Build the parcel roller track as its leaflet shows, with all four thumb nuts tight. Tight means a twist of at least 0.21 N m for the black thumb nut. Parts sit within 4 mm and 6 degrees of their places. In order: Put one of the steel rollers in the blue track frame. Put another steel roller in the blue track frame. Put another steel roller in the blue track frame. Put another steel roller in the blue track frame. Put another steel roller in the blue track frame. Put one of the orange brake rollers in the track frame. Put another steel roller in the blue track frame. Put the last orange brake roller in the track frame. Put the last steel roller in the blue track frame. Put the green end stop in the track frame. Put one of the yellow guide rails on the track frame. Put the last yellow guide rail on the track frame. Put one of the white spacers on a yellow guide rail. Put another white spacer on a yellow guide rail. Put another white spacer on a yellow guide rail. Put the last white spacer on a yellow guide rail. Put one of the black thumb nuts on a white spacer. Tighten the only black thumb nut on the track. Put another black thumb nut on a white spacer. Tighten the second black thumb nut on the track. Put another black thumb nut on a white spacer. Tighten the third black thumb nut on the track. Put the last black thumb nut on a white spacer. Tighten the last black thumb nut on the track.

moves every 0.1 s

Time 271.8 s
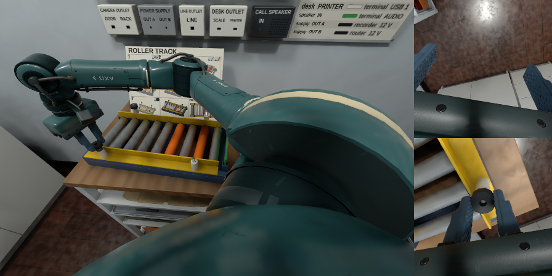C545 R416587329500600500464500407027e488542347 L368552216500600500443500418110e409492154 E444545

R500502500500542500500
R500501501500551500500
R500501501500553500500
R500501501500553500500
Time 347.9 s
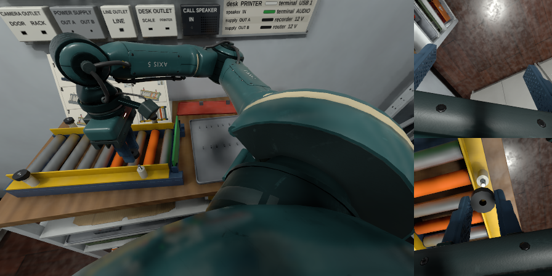C545 R453574310500600500507500400029e510537356 L368551216500600500443500418110e409492154 E444545

R500505500
R500511500
R500515500
R500516500
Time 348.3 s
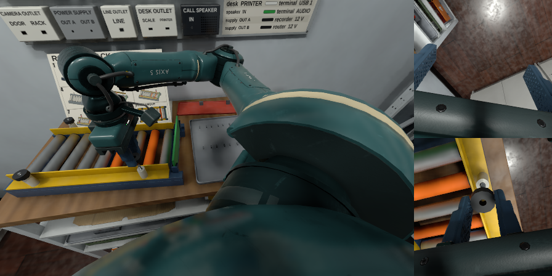C545 R453578310500600500507500400029e510540356 L368551216500600500443500418110e409492154 E444545

R500514501
R500511501
R500508500
R500506500
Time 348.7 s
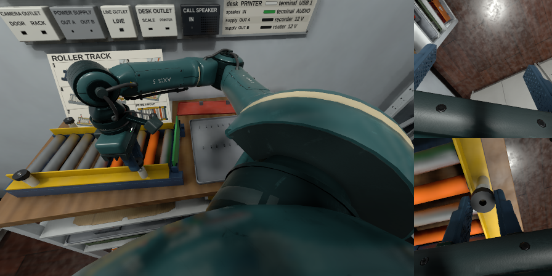C545 R453584310500600500507500400029e511542356 L368551216500600500443500418110e409492154 E444545

R500504500
hold
hold
R500504500
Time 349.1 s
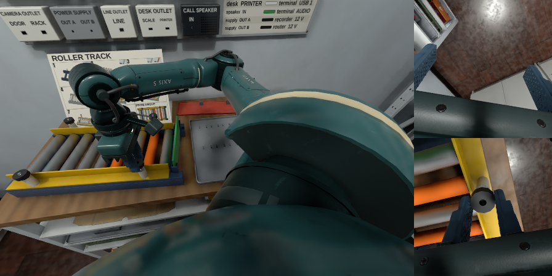C545 R453585310500600500507500400029e511542356 L368551216500600500443500418110e409492154 E444545

R500508500500503500500
R500506501500522500500
R500502501501542500500
R500500501501552500500
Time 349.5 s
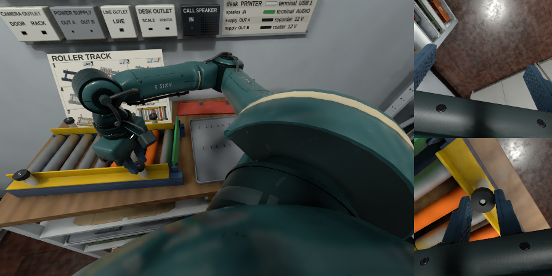C545 R453587310500600500465500406029e511544356 L368551216500600500443500418110e409492154 E444545

R500500501500553500500
R500500501500553500500e502497501
R500500501501553500500
R500500501501553500500
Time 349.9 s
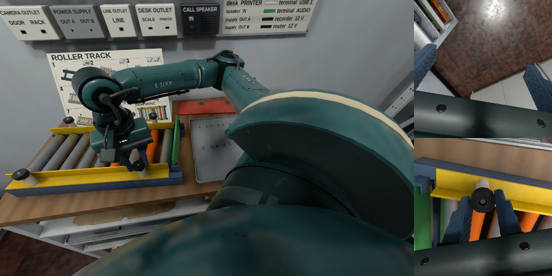C545 R453586310500600500408500461029e512543356 L368551216500600500443500418110e409492154 E444545

R500500501500553500500
R500500501500553500500
R500500501500553500500
R500500501500553500500
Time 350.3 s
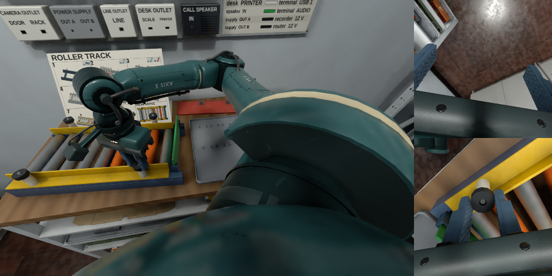C545 R453586310500600500408500539029e512543356 L368551216500600500443500418110e409492154 E444545

R500500501500553500500e499496499
R500500501500553500500
R500500501500553500500
R500500501500553500500
